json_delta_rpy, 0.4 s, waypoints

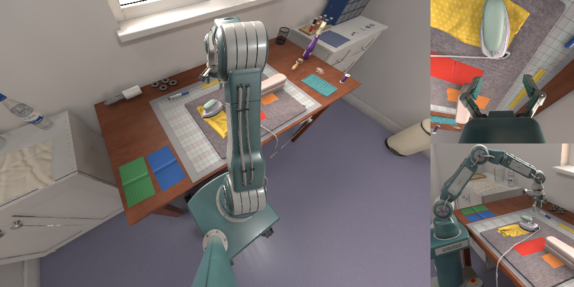R 532 -217 151, 0 0 -100, 91 42 0, 68. Base. Camera -3 119 665, 41 -26 -88, -54 -84 0

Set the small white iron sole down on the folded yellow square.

{"arm": {"position": {"x": 29.1, "y": -33.2, "z": 4.4}, "rotation": {"roll": -0.2, "pitch": -0.2, "yaw": 9.0}}, "base": {"forward": -0.5, "left": 0.2, "turn_left": 0.0}}
